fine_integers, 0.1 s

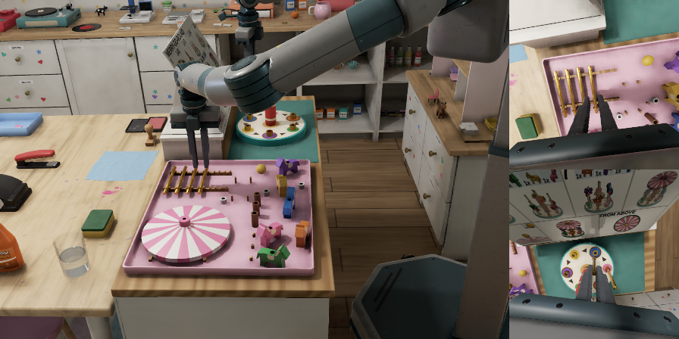R 730 -17 956, 0 0 -100, 24 -97 0, 9. L 639 392 844, 0 0 -100, -88 -48 0, 20. Base. Camera -224 1376 1570, 49 -71 -50, -84 -54 -5
73010,-1706,95603,31160,3835,-26,861,63913,39183,84404,27042,-15955,-15,1961,0,0,0

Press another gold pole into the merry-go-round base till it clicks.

73999,-1665,94894,31161,3834,-25,0,64013,39002,82668,27102,-15990,-67,2261,-3,8,1
